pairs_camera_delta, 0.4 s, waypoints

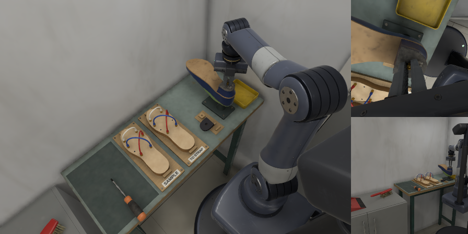R 198 -132 912, 7 55 83, 98 11 -16, 8. Base. Camera 884, -7 -55 -83

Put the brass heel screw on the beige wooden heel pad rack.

position x=+0 y=+0 z=+0 rotation rx=-2.1 ry=-15.5 rz=-22.8 grip=-1
